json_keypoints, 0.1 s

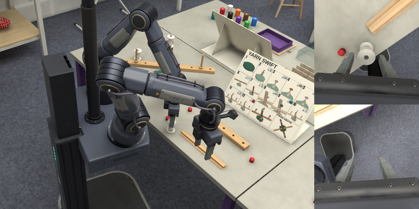R 207 -477 313, 0 0 -100, 0 -100 0, 58. L 312 -91 71, 0 0 -100, -48 -88 0, 57. Base. Camera -361 -1153 1260, 36 66 -66, 90 -43 7
{"right": {"points": [207.4, -476.9, 433.0, 207.4, -437.9, 313.0, 207.3, -515.7, 313.0]}, "left": {"points": [312.6, -90.9, 191.3, 293.5, -124.8, 71.3, 330.9, -56.9, 71.2]}, "base": [0.0, 0.0, 0.000]}

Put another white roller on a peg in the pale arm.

{"right": {"points": [207.6, -477.0, 432.9, 207.6, -438.1, 312.9, 207.6, -515.8, 312.9]}, "left": {"points": [312.6, -91.2, 180.6, 293.8, -125.4, 60.7, 331.2, -57.5, 60.5]}}
